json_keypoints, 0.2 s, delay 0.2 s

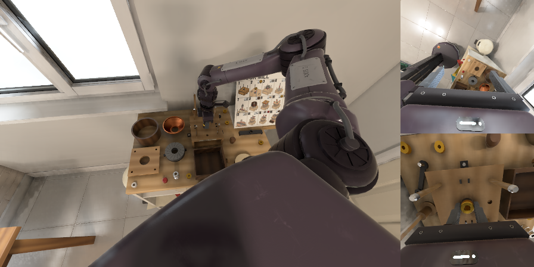R 464 -371 99, 0 0 -100, -84 54 0, 31. L 443 219 522, 0 0 -100, 98 -17 0, 110. Base. Head -39 56. Camera 111 -46 720, 43 -35 -83, -63 -78 0
{"right": {"points": [463.6, -371.8, 218.9, 485.3, -385.1, 98.9, 442.2, -357.7, 98.9]}, "left": {"points": [443.3, 219.8, 642.4, 507.0, 208.1, 522.4, 379.0, 230.8, 522.5]}, "base": [0.0, 0.0, 0.000], "head": [-0.677, 0.977]}

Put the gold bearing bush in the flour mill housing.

{"right": {"points": [463.7, -372.0, 218.8, 491.0, -388.8, 98.8, 436.7, -354.3, 98.9]}, "left": {"points": [443.5, 219.9, 642.4, 507.2, 208.1, 522.3, 379.2, 230.8, 522.5]}, "base": [-0.1, -0.1, 0.000]}
